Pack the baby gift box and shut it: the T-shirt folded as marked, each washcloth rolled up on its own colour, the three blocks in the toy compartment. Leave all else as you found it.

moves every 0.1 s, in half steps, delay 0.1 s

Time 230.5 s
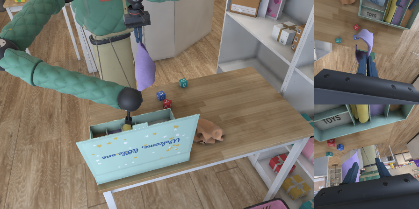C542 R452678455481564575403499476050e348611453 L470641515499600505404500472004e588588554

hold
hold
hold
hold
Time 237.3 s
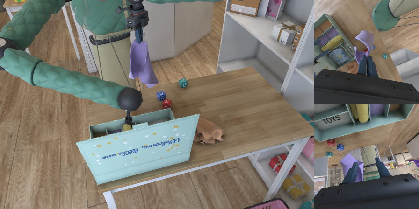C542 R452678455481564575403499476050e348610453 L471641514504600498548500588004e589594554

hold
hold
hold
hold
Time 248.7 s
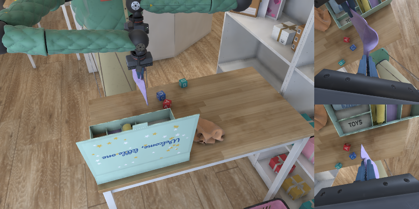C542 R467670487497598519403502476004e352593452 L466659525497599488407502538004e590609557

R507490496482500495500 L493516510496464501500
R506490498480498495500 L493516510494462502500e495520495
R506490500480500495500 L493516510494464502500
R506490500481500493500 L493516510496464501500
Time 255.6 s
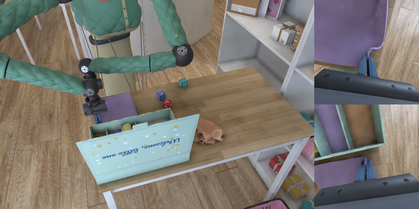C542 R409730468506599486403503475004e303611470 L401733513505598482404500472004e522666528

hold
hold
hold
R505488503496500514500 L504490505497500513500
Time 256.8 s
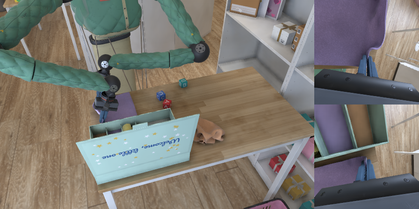C542 R414724469464590474412459478004e332611457 L403729516464589471414457474004e545673546

R517498508491500534500 L513500509489500534500
R517500508491500534500 L513502511489500534500
R515502508492500531500 L513502509490500532500
R508502506493500521500 L508502506493500521500
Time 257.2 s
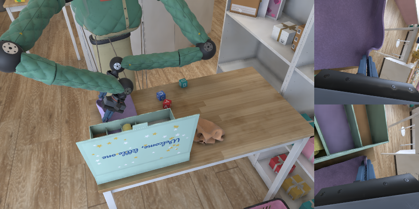C542 R418724471444577469425437481003e352613453 L406730517444575465427435478004e557680562

R503498503
L498498501501500502500
hold
hold
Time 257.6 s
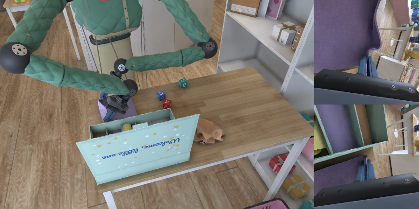C542 R419725471440573467428432482003e359615453 L406730517439571464431430479004e560682569

L501498504
Le504488491
hold
hold
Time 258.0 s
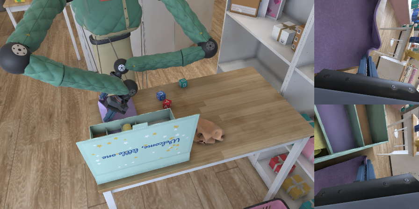C542 R419725471440573467428432482003e359615453 L407730517439571464431430479004e561682569

hold
hold
hold
R503498503 L505498505491492496500
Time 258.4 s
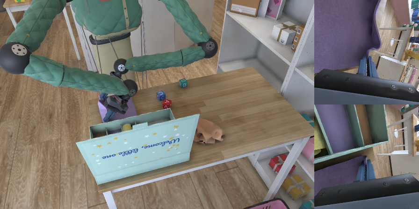C542 R419725471440573467428432482003e359615453 L406730517439571464431431479004e561681568

R505500505 L508498508484484494500
R505500505499500502500 L509500510479480491500
R505500503 L507500509479480491500
R502504501 L504502505479478491500
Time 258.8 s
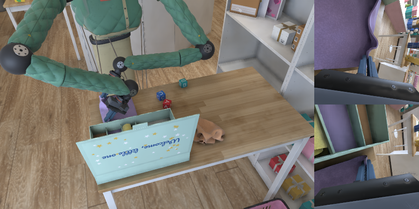C542 R420725471439572467429432483003e360616453 L408731518448569450430432479004e558689576

R501506502501500502500 L501502504479480493500e471542537
R499506502 L499504504482484497500
R498506501499500502500 L499506502485488500500
R496508501499500502500 L497510503488490501500
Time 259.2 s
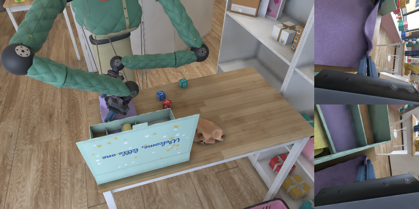C542 R420727471438571467430431482003e361617453 L408732518458564436430432479004e552698584

R497510503499500502500 L497510503490492503500
L499506502
hold
hold
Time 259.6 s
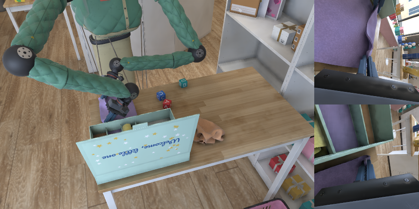C542 R419729471437570467431430483003e362618453 L408734518460560430431430480004e549703590

hold
R496498499 L496500501
R491498498 L492500500
R487500499 L489500499e492498488
R487500499 L489498499498500501500e494498487
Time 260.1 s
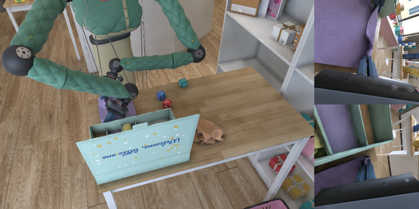C542 R418729471437570467431430483003e361618453 L406734518460560430431430480004e549703590

R489500499 L489500499e493500490
R491498498500500500506 L489500499500500500514e492500492
R492494500 L492498500500500500505e494498493
R494492500500500500515 L496498501500500500508e498498494
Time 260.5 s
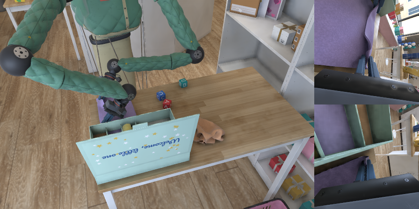C542 R415730470437571467430430483003e359618453 L404734517460559430431430480017e546704588

R496492501 L499500502e500498494
R501492502 L500498506e502498493
R512494507502500499500 L509496516504502499500e512492497
R524496510503502497500 L518498528505504496500e521486502
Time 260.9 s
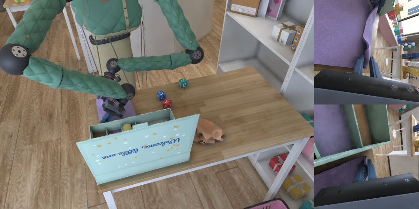C542 R415729470438571467430430483017e358617453 L403734517460559430431430480017e546704587

R530494510503502495500 L521496530505504495500e525482501
R527494509503502495500 L520496528507504494500e522482496
R519492507503502495500 L514494519507504496500e518484489
R512492505504502493500 L508492512507504494500e513482480
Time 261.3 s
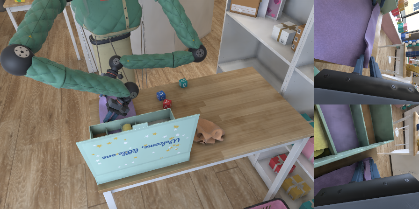C542 R420728471439574470428433482018e360617453 L408733523460564434428434479018e550702588

R507488504506502486500 L505488503513506488500e504474455
R501486504511502478500 L501484498520508482500e496468433
R498482507511502474500 L498480494523508479500e488464420
R498478507511504472500 L498476494525508477500e481462416
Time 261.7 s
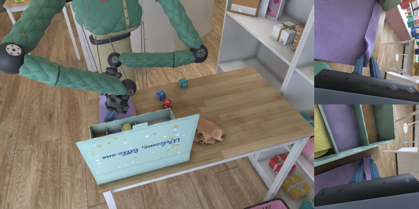C542 R421726471449582475420444479018e354616453 L408731523464574444421444476018e550698580

R496478509511504472500 L500474492525508477500e480460421
R496478509513502473500 L501476489525510477500e477460425
R498480509511502474500 L501480487525510477500e474462428
R496486509511502472500 L501486489523508479500e471466433
